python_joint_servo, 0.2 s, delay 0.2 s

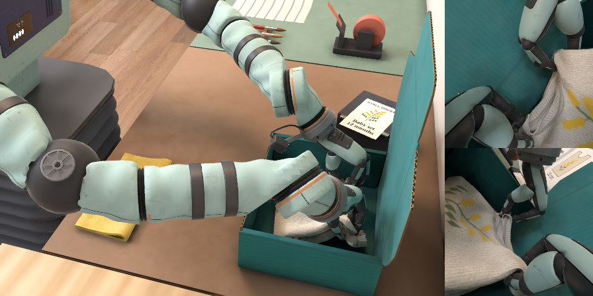R joints 67 31 -44 50 96 -55 -35, 696 -135 46, 24 0 -97, 49 86 12, 3, tips 17 31 105, 14 48 106, 4 46 105. L joints 76 10 -57 47 41 -60 70, 690 -27 39, 17 -2 -98, -98 14 -17, 4, tips 8 -23 105, 17 -38 104, 2 -41 107. Torso joints 227. Base. Camera 657 -693 642, -22 74 -63, 96 28 0
right.servo_j([1.177, 0.548, -0.770, 0.867, 1.681, -0.957, -0.608])
right.gripper.move(0.003)
right.move_thumb(0.017, 0.031, 0.105)
right.move_index(0.014, 0.048, 0.106)
right.move_middle(0.004, 0.046, 0.105)
left.servo_j([1.320, 0.176, -1.001, 0.816, 0.712, -1.051, 1.220])
left.gripper.move(0.004)
left.move_thumb(0.008, -0.023, 0.105)
left.move_index(0.017, -0.038, 0.104)
left.move_middle(0.002, -0.041, 0.107)
torso.move(0.227)
base.move(0.000, 0.000, 0.000)

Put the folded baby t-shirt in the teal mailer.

right.servo_j([1.169, 0.556, -0.779, 0.889, 1.658, -0.942, -0.575])
right.gripper.move(0.000)
right.move_thumb(0.015, 0.054, 0.094)
right.move_index(0.016, 0.032, 0.099)
right.move_middle(0.004, 0.038, 0.102)
left.servo_j([1.314, 0.179, -1.003, 0.829, 0.704, -1.057, 1.229])
left.gripper.move(0.000)
left.move_thumb(0.015, -0.051, 0.095)
left.move_index(0.016, -0.026, 0.098)
left.move_middle(0.004, -0.031, 0.100)
